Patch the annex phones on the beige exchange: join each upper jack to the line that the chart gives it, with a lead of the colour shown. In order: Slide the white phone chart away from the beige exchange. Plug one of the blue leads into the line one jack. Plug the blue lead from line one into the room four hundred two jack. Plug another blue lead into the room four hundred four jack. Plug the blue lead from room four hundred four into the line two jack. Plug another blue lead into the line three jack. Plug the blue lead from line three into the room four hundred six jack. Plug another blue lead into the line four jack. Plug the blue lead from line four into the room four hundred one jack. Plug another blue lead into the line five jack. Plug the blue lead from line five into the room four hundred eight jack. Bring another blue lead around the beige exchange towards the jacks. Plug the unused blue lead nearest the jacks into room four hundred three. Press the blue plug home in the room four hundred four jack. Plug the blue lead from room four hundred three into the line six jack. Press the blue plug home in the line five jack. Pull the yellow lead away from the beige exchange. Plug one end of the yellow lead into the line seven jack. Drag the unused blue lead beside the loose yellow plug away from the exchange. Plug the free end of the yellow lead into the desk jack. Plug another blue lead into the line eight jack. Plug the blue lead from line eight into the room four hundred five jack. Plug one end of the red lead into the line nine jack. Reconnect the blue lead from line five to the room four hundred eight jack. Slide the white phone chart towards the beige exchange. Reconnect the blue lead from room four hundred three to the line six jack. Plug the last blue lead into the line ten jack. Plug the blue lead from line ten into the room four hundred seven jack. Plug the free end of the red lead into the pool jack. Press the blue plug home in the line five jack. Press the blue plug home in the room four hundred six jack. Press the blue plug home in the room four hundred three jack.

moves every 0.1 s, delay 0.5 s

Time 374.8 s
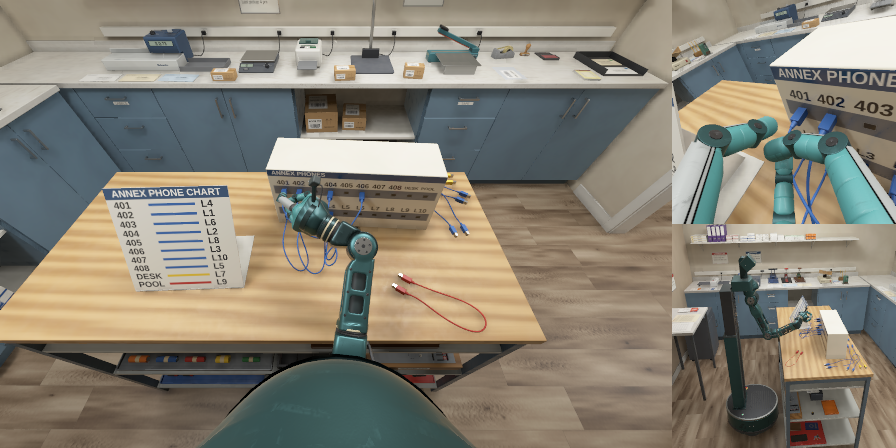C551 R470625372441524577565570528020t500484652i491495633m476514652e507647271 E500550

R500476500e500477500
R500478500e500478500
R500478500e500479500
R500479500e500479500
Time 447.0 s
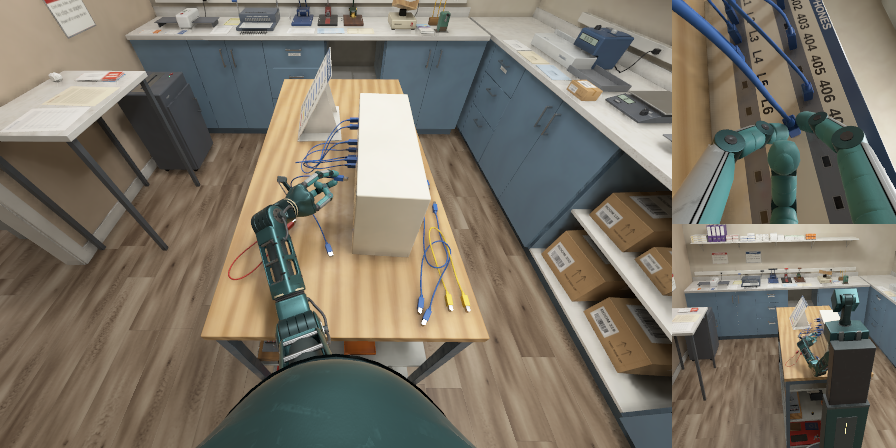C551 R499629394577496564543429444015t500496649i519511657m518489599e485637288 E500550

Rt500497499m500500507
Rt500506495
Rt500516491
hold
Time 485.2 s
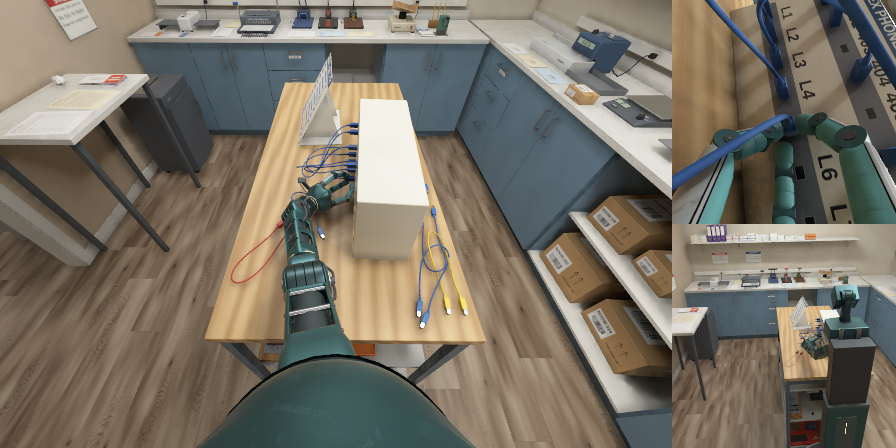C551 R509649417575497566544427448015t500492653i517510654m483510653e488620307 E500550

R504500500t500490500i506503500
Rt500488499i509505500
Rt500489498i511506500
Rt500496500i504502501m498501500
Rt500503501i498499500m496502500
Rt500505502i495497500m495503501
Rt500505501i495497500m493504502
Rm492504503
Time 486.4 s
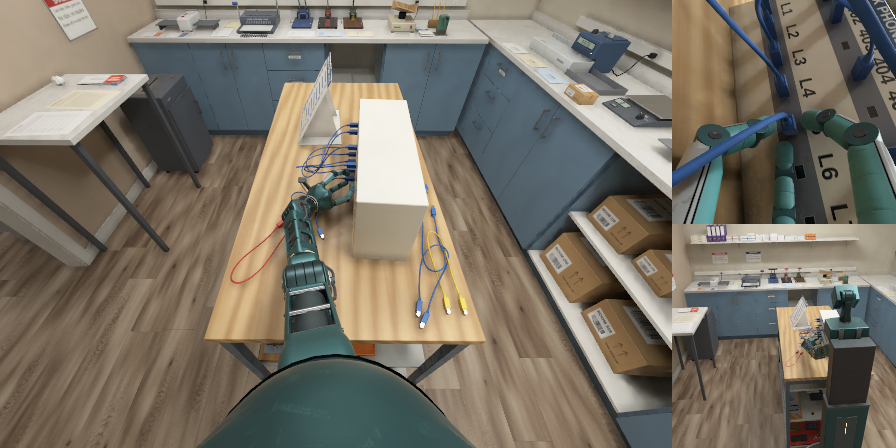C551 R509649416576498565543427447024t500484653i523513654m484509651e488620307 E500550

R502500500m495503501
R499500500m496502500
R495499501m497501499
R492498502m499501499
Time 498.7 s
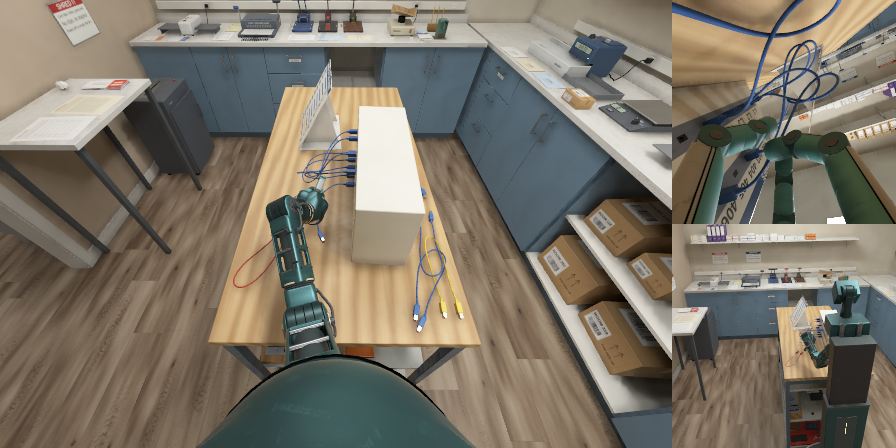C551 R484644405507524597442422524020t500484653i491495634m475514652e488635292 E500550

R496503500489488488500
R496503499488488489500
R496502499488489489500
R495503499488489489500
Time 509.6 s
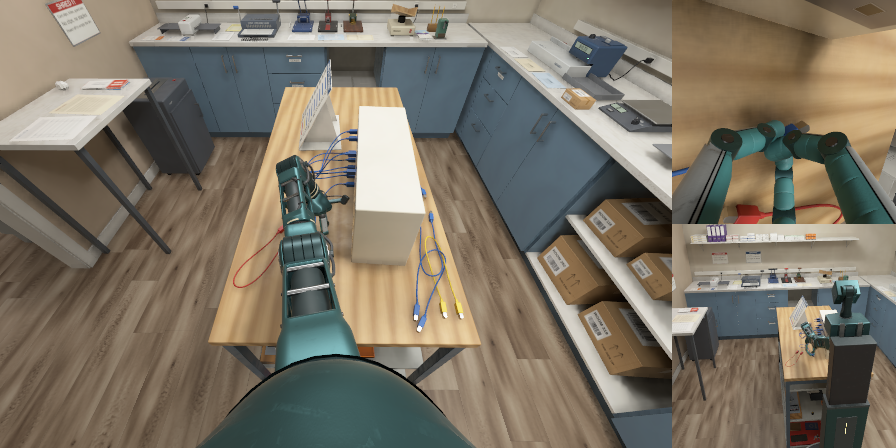C551 R488665366515586452456462419010t500492652i491495634m481511653e486608315 E500550

R497502481492498496500
R498502482493498497500
R498501485494498497500
R498500487495498498500
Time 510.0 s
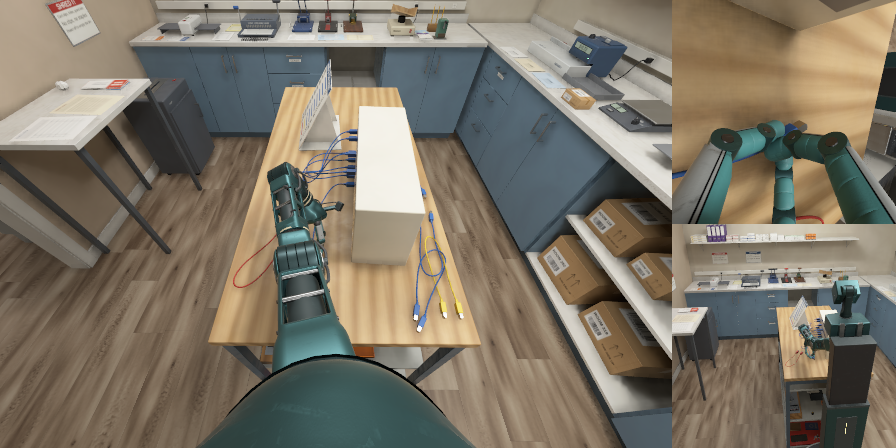C551 R487665356522578442457455422010t500492652i491495634m481511653e484612312 E500550

R498500491496499498500
R499501494
Rt500500501
hold
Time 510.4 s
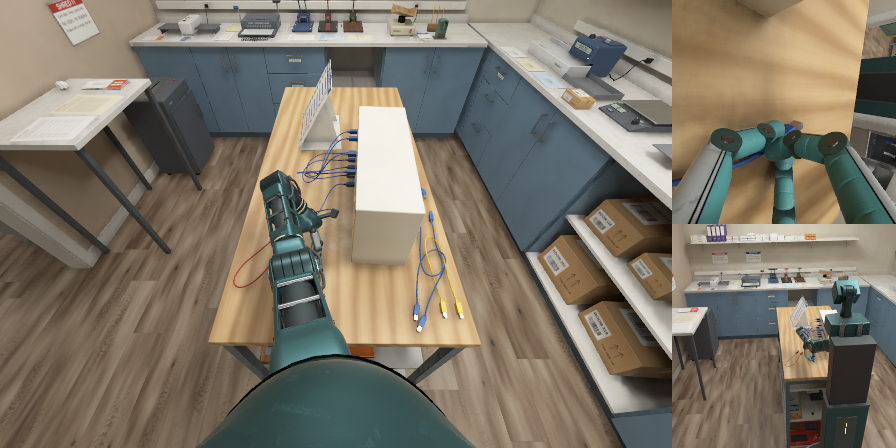C551 R486665348528570435457449426010t500492652i491495634m482511653e482615310 E500550

hold
Rt500501499
Rt500501498
R500499502t500501497
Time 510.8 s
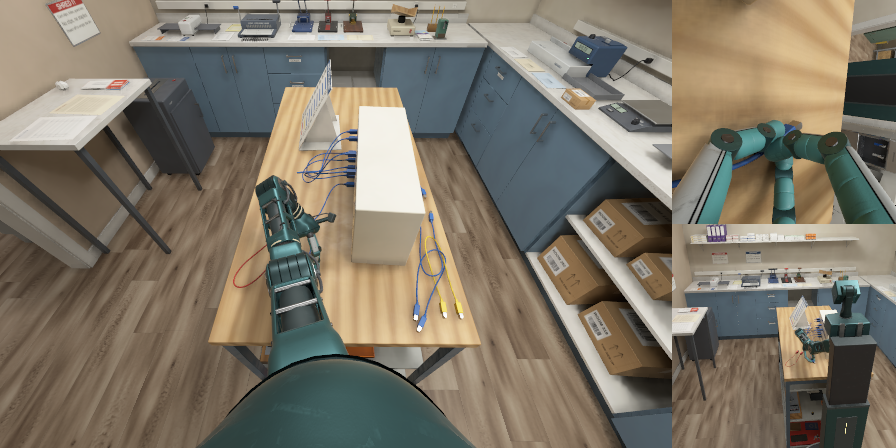C551 R485665344531566432457446428010t500492652i491495634m482511653e480616308 E500550

R500497503t500502497
R500497503t500503498
Rt500504499
Rt500504501
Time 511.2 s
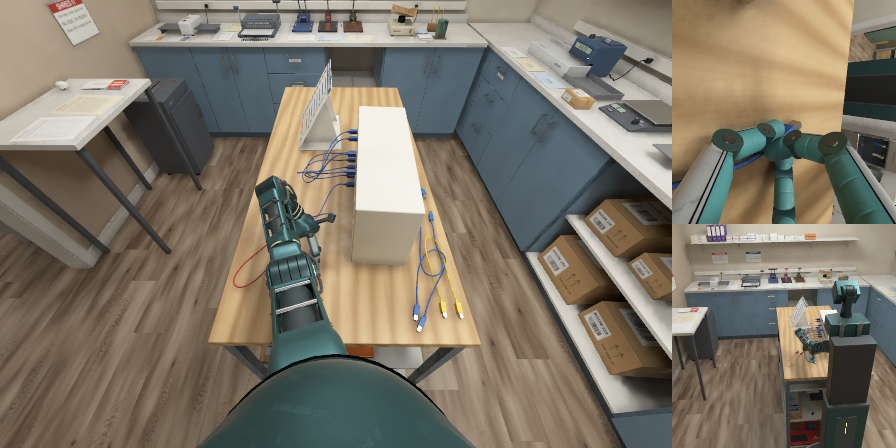C551 R485665344531566432457446428011t500491653i491495634m482511653e480616308 E500550

hold
hold
hold
Rt500500499m509495500
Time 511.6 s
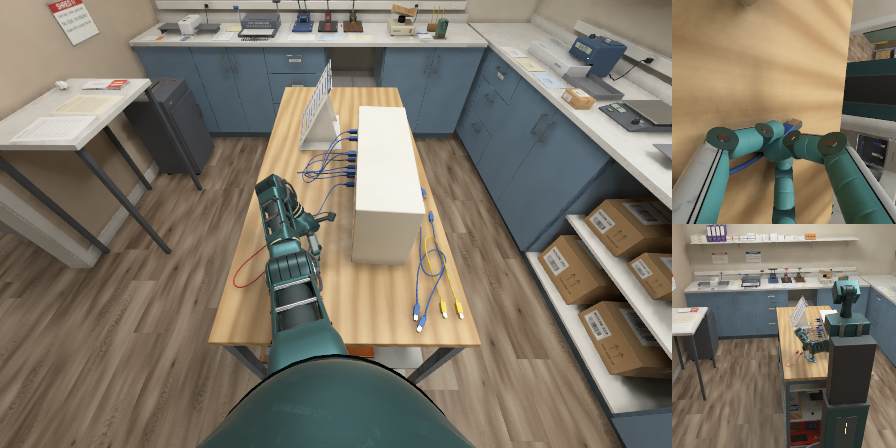C551 R485664345531566431457446428011t500491651i490494634m482511653e480615309 E500550

Rt500500498m514492496
Rt500501497
Rt500504495
Rt500508495
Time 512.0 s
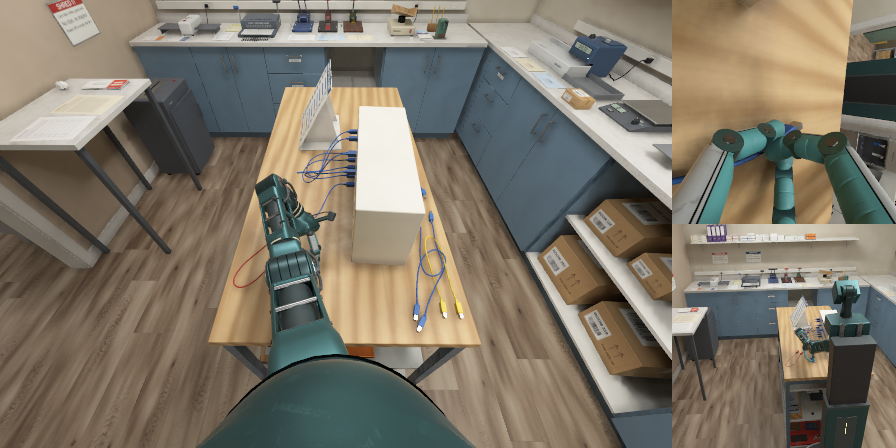C551 R485664345531566431457446428010t500492653i491495634m482511653e480615309 E500550

Rt500512494
Rt500516495
hold
hold
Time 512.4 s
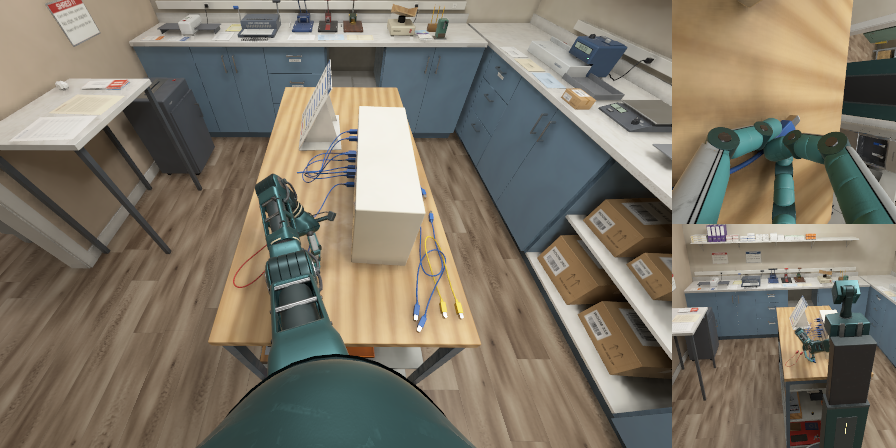C551 R485664345531566431457446428010t500488653i491495634m486508654e480615309 E500550

Rt500499500
hold
Rt500500499
Rt500505497
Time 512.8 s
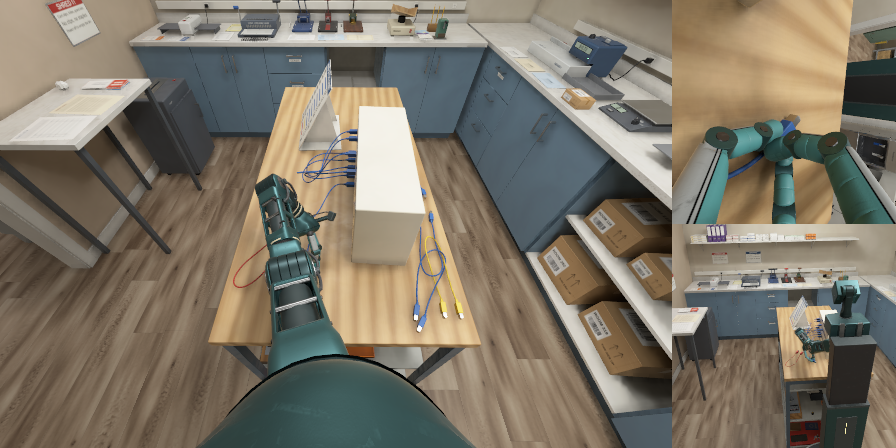C551 R485664345531566431457446428009t500491652i491495634m484509654e480615309 E500550

Rt500510495
Rt500507497
Rt500505498m507496497
Rt500504498
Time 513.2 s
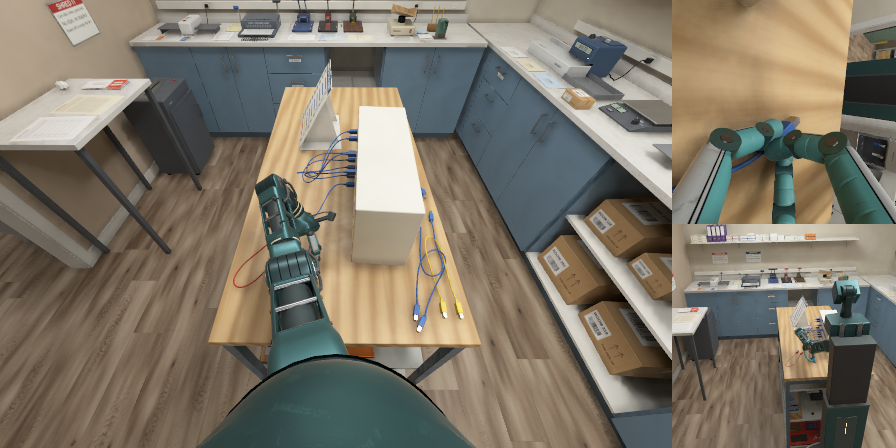C551 R485664345531566431457446428010t500488654i491495634m485509654e480615309 E500550

R500501500m508496496
R500502501
R500503501
R500503500
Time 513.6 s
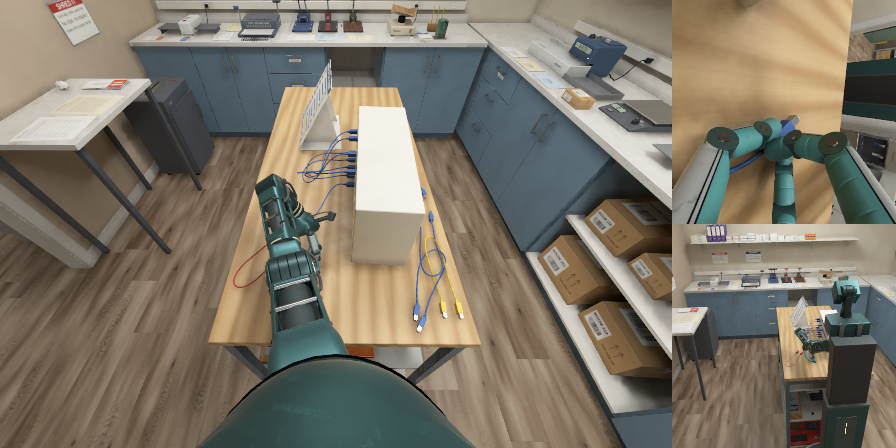C551 R485664345531566431457446428009t500488654i491495634m486508654e480615309 E500550

hold
hold
R500502500
hold
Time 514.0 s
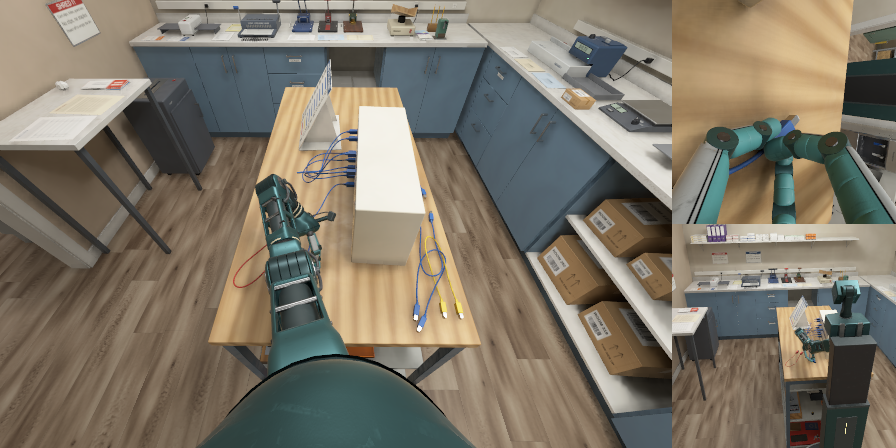C551 R485665345531566431457446428010t500488653i491495634m486508654e480615309 E500550

R500501500
hold
hold
hold
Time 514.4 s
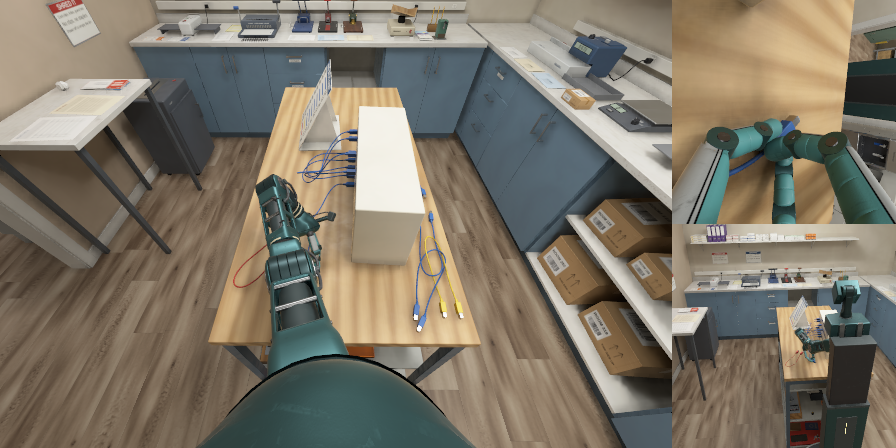C551 R485665345531566432457446428009t500489653i491495634m485509654e480615310 E500550

Rt500505499i499500499m518490489
Rt500508499
Rt500511498i499499499
Rt500513496
Rt500515493
Rt500515491i500500501
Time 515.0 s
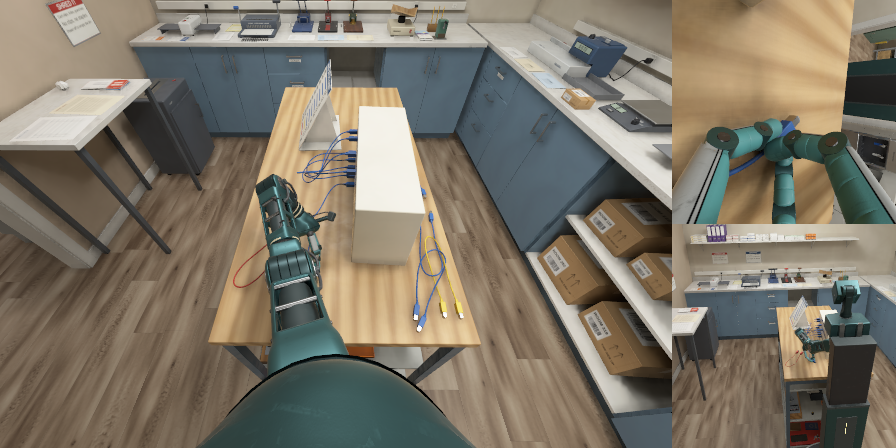C551 R485665345531566432457446428009t500489653i491495634m485509654e480615309 E500550

Rt500514489
hold
Rt500500499i502501501
Ri503502502
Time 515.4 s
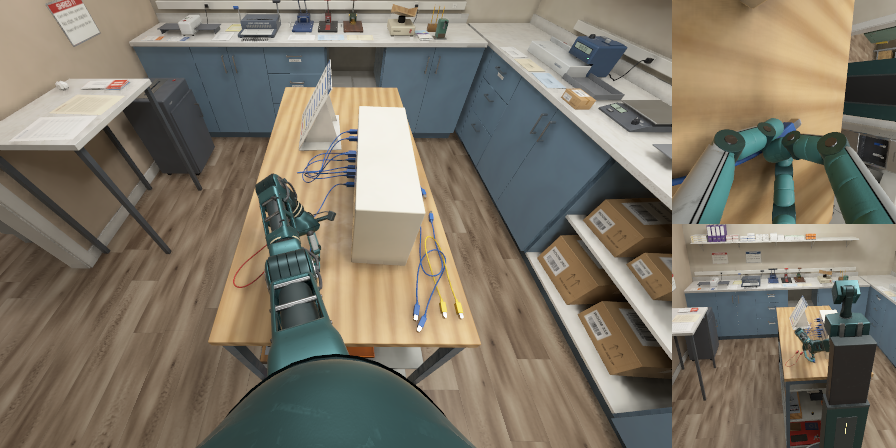C551 R485665345531566432457446428009t500490655i490494633m485509654e480614309 E500550

Ri504502502
Rt500504500i504502503
R501500501t500507498i500500501
R501494505t500510497i498499499
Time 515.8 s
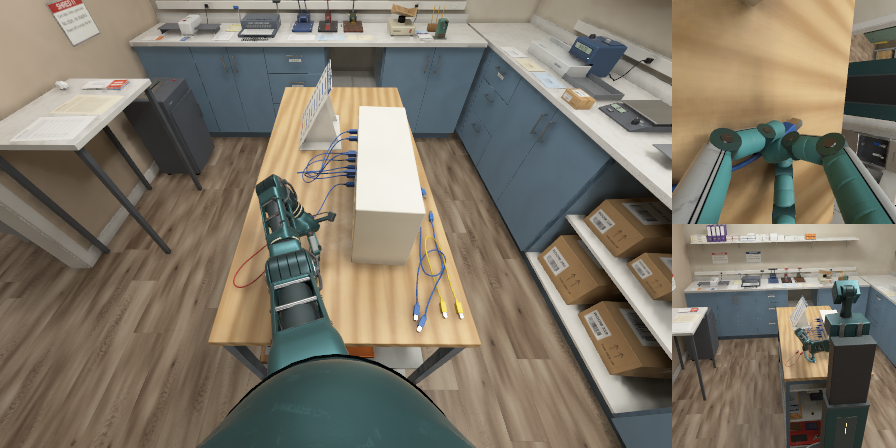C551 R485665345531566432457446428010t500492652i489494633m484509654e480615309 E500550

R502486510500500499500
R503480514504501496500
R504480515509503492500
R503482513512504490500
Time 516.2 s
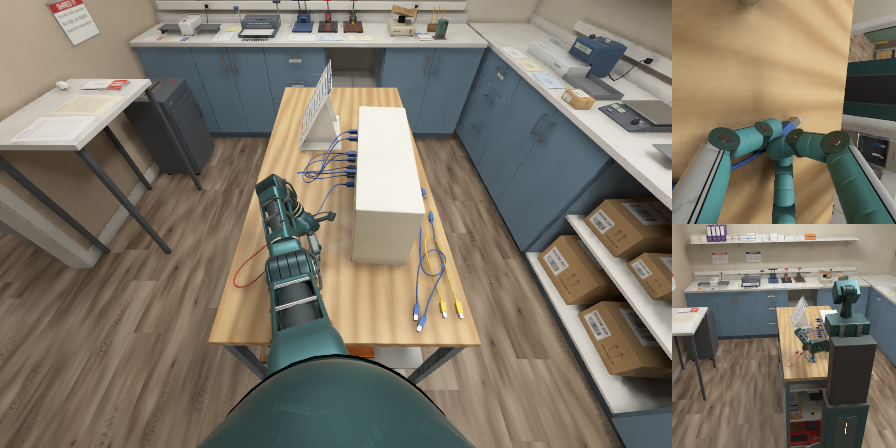C551 R485665345531566432457446428007t500489654i493496635m486508653e480615310 E500550

R503483512513504489500
R502485511513504489500
R502486511513503489500
R502487511514503489500
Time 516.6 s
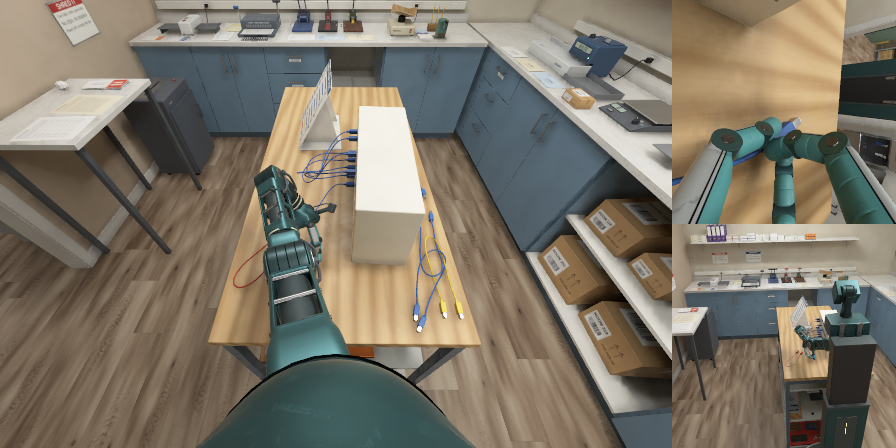C551 R486659349533567434454450427009t500488655i491495634m486508653e480611312 E500550

R502487511514502489500
R501488511514502489500
R500490511514501489500
R499492511514500490500
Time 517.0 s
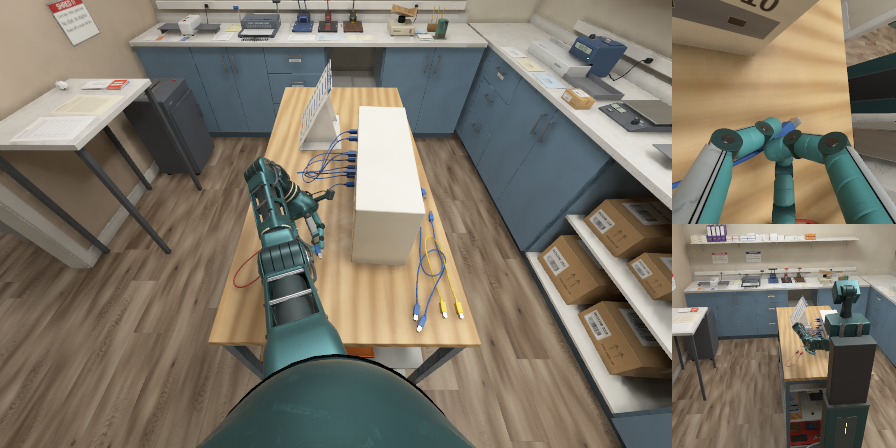C551 R487652355540573445443472422009t500488655i491495634m486508653e477610311 E500550

R499492510514499490500
R499492510514498490500
R499494509514497490500
R499494510514496490500
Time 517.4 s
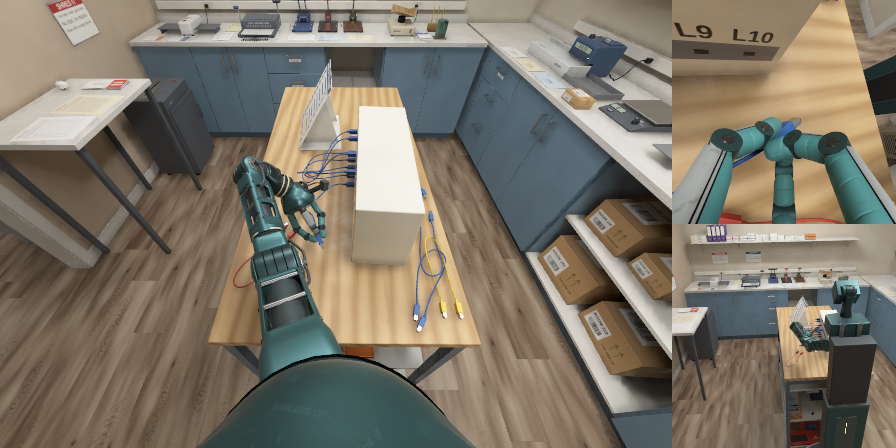C551 R488647360549576459438497421009t500488655i491495634m486508653e475611310 E500550

R498494510514495489500
R499494510513494489500
R499494509513494490500
R500495509513493490500
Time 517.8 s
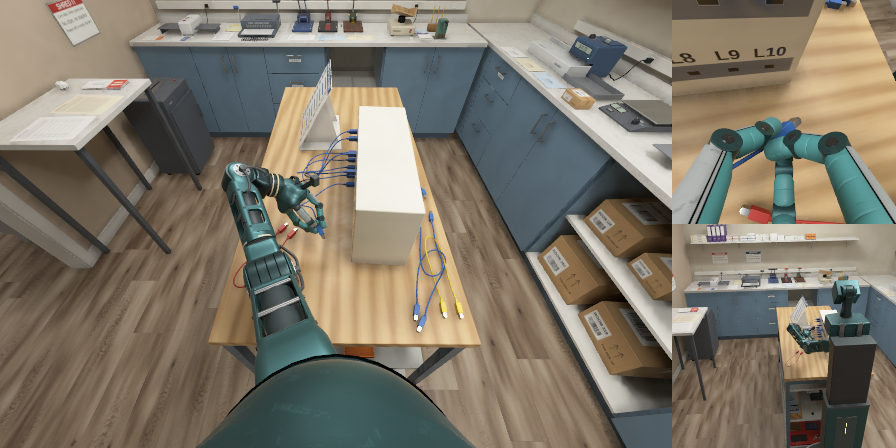C551 R488644365561576475441522422009t500488655i491495634m486508653e472613307 E500550

R500494509513493490500
R500494509512492489500
R500494509512492489500
R502494509511491489500
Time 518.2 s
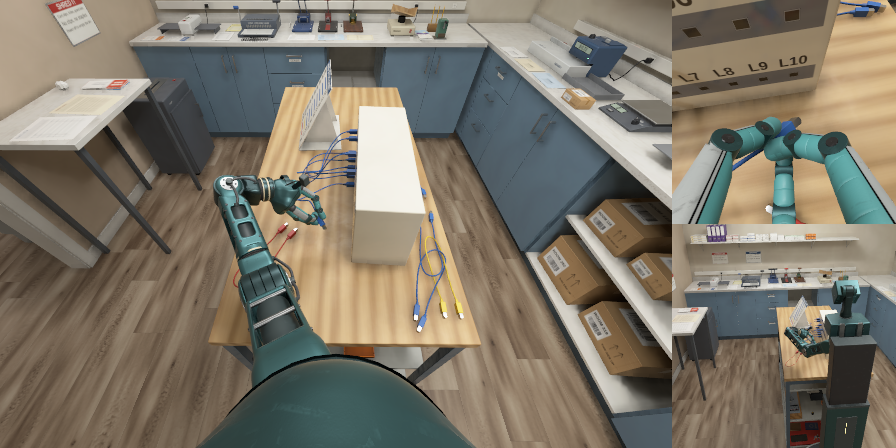C551 R488641370572569495452545425009t500488655i491495634m486508653e469617303 E500550

R503494509511491489500
R504494508510491489500
R505493507510491489500
R507493506509490488500
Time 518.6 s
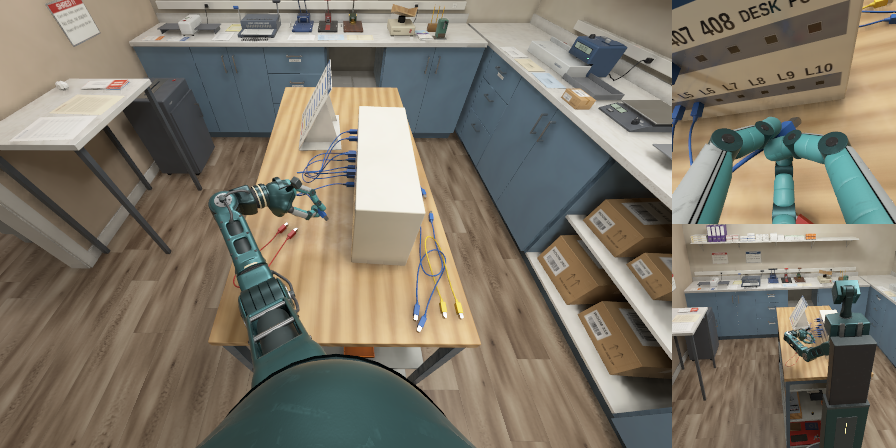C551 R488638374581557515467564431009t500488655i491495634m487508653e469623298 E500550

R508494506508490487500
R510495505507490487500
R512496505507490487500
R513496503506491486500
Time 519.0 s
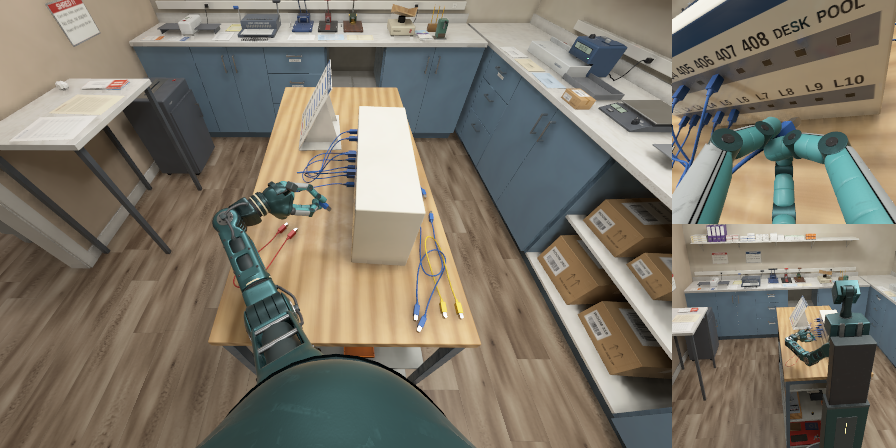C551 R489635378585541533487578439009t500488655i491495634m487508653e471628293 E500550

R514497502504491485500
R515499500502491485500
R517502499501492486500
R517502500500495491500
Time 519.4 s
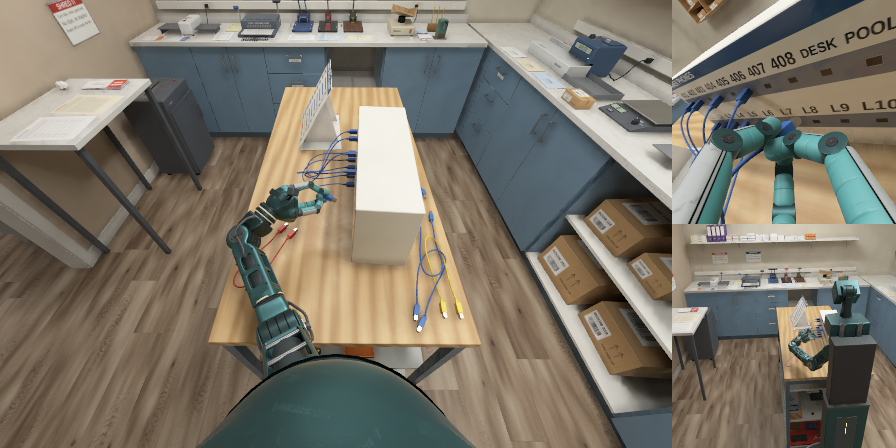C551 R493632381585521548509585448009t500488655i491495634m487508653e477635287 E500550

R516501502
R509500502
R503500501
hold
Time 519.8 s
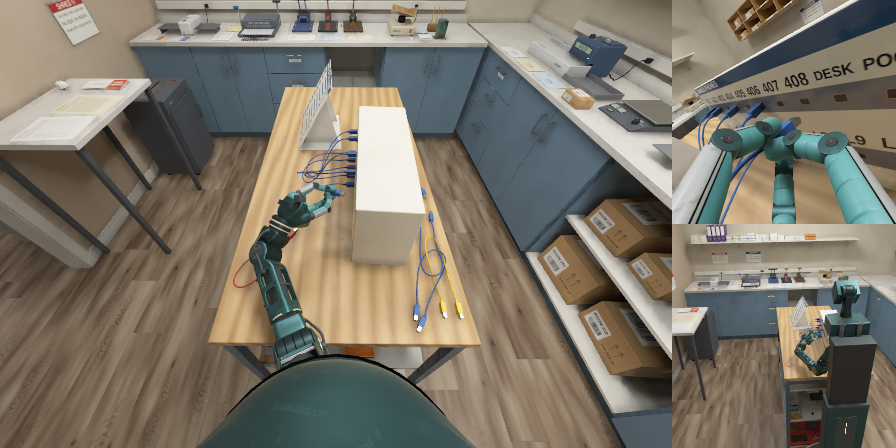C551 R498631382580501560533583455009t500488655i491495634m487508653e484641280 E500550

hold
hold
hold
hold
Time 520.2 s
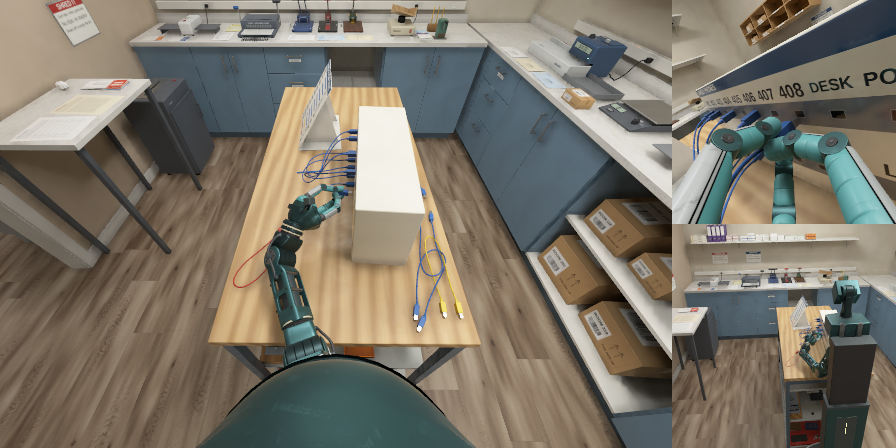C551 R503631383578497562539581456009t500488655i491495634m487508652e488644278 E500550

hold
R500500499502499499500
R500500499504498499500
R501501499505498498500
R501501499506498498500
R501501498507498498500
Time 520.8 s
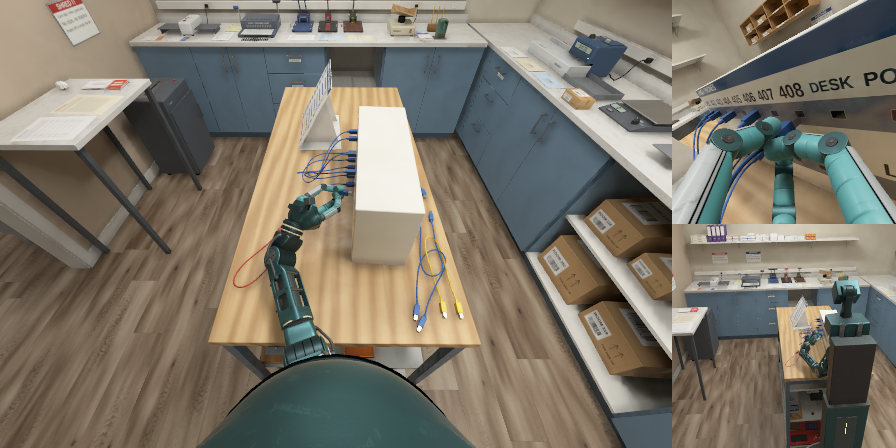C551 R503631383578497562539581456009t500488655i491495634m487508652e489644278 E500550

R500501498507497498500
R500500499506498498500
R500500500504499498500
R502500500
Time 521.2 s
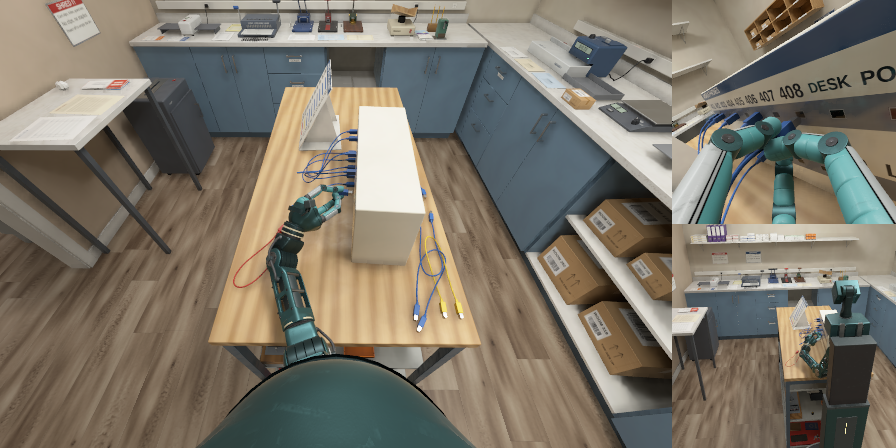C551 R504631383577493563541582460009t500488655i491495634m487508652e489644277 E500550

R503501500
hold
hold
hold
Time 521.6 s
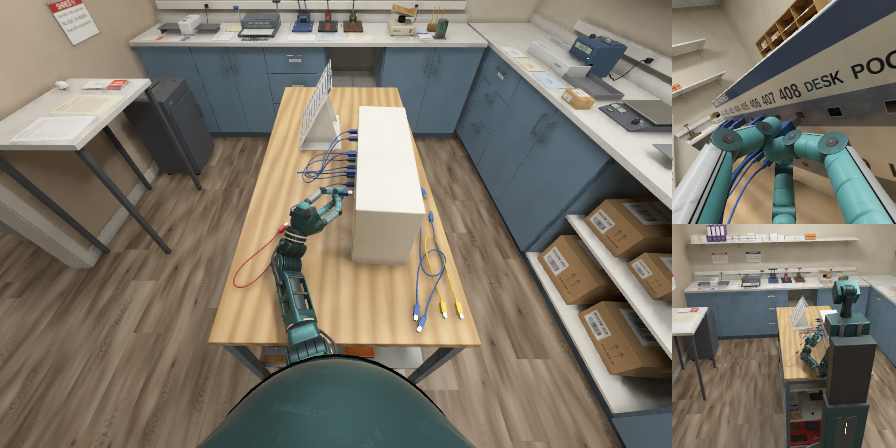C551 R504631382574485565544584469009t500488655i491495634m487508652e490644278 E500550

hold
R500499499
R501499499
R502499499
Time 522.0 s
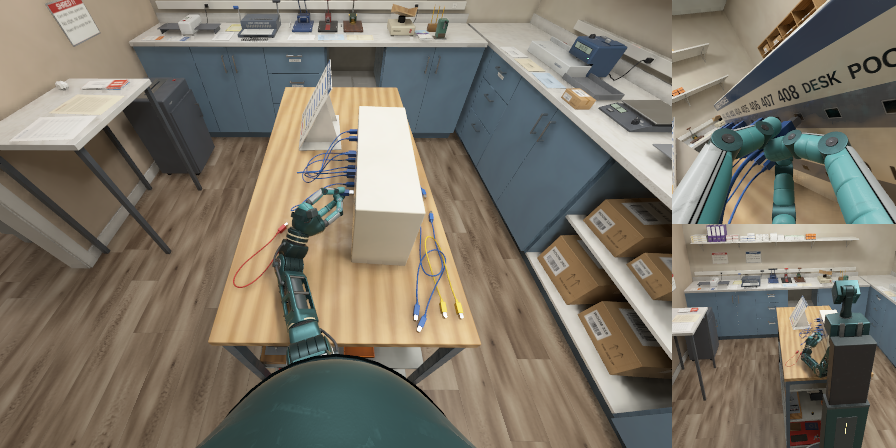C551 R504631382574483565545584471009t500488655i491495634m487508652e490644278 E500550

R503499500
R503499500
R504500500
hold
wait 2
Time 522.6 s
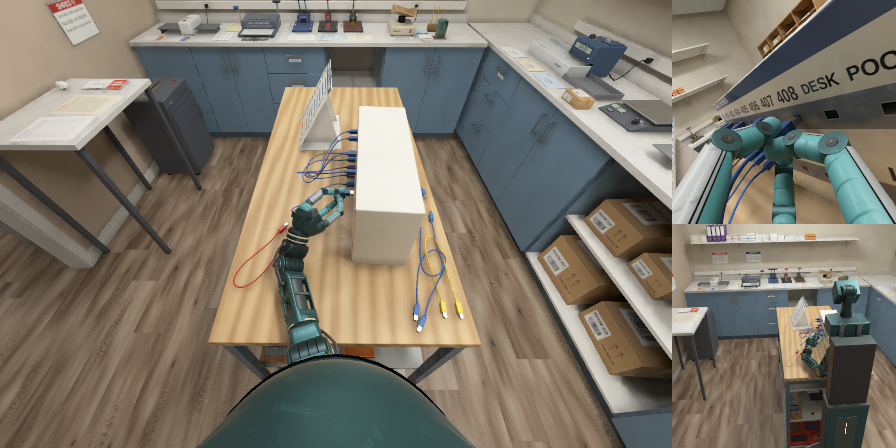C551 R505631382574483565545584471009t500488655i491495634m487508652e490644278 E500550

hold
R503500499
R504500499
R505500499
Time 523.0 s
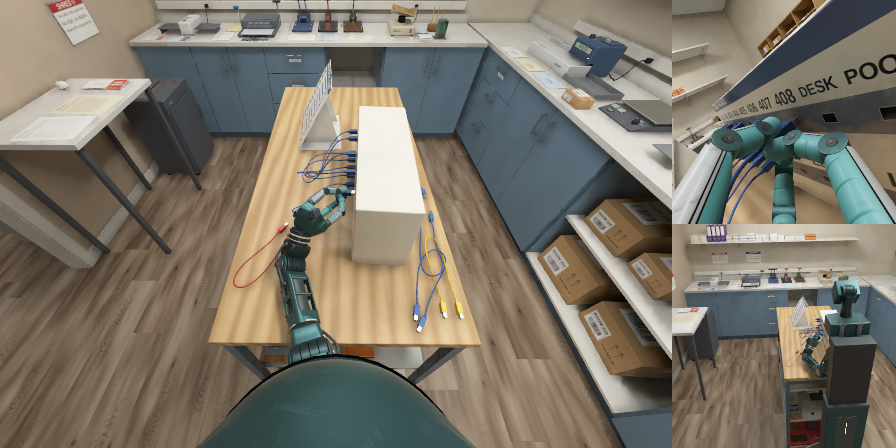C551 R506631382574483565545584471009t500488655i491495634m487508652e491644277 E500550

R505500500
hold
hold
hold
R504499500
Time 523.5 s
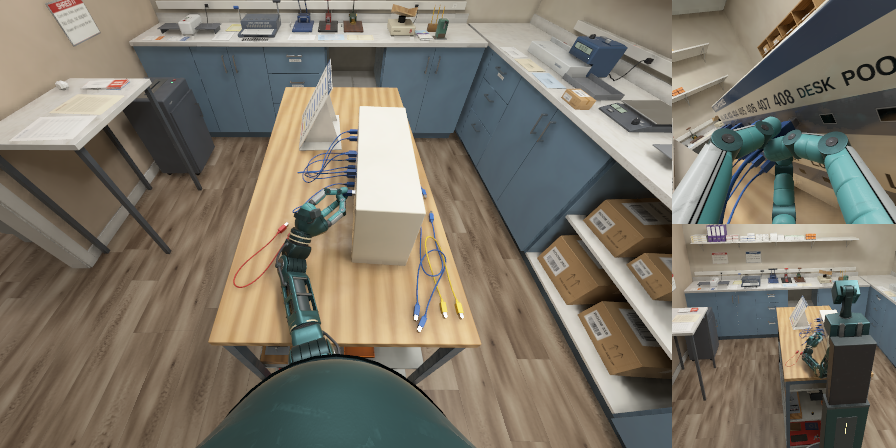C551 R506631382574483565545584471009t500488655i491495634m487508652e491644277 E500550

R505499500
hold
hold
R503500501
R501500501
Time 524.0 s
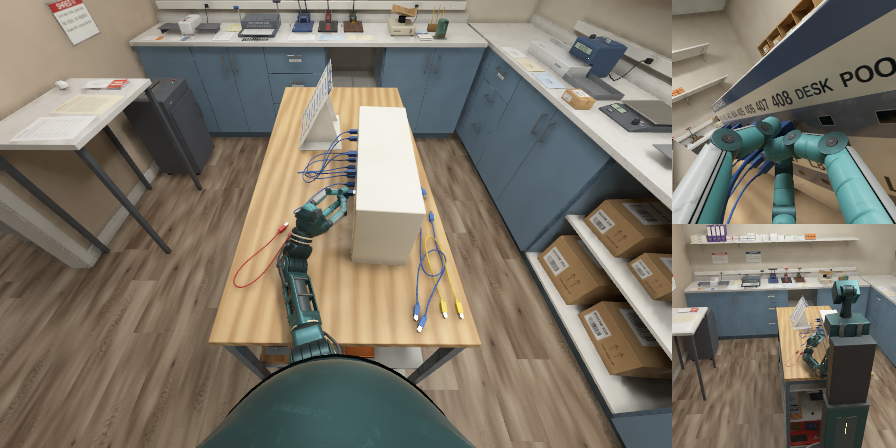C551 R507631382574483565545584471009t500488655i491495634m487508652e492644277 E500550

hold
hold
Rt500490500m491505500
Rt500488499m492505499
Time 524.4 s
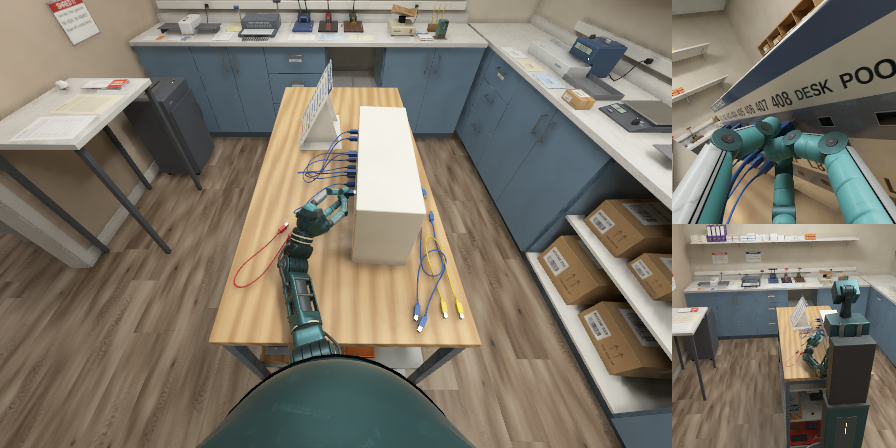C551 R508631382574483565545584471009t500488655i491495634m487508652e492645277 E500550

Rt500489498m492505499
Rt500497499m492504500
Rt500506500m497502501
Rt500508499m500500501
